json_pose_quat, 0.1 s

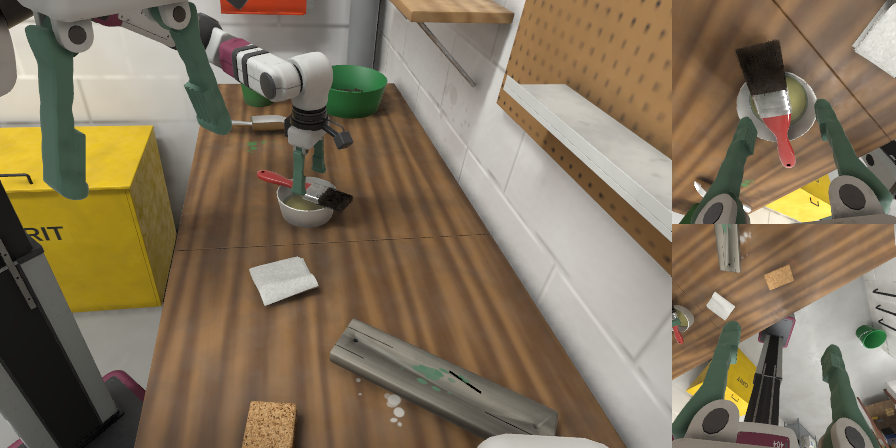R 525 42 440, 0 0 -100, 0 -100 0, 100. L 302 493 105, -1 3 -100, 22 -98 -3, 74. Camera 788 -107 594, -44 65 -62, 80 60 5
{"right": {"position": [0.525, 0.042, 0.440], "rotation": [0.001, 1.000, 0.000, 0.000], "gripper": 0.100}, "left": {"position": [0.302, 0.493, 0.105], "rotation": [0.017, -0.994, -0.110, 0.004], "gripper": 0.074}}

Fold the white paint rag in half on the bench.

{"right": {"position": [0.526, 0.041, 0.440], "rotation": [0.000, 1.000, 0.000, 0.000]}, "left": {"position": [0.314, 0.449, 0.120], "rotation": [0.014, -0.980, -0.196, -0.001]}}
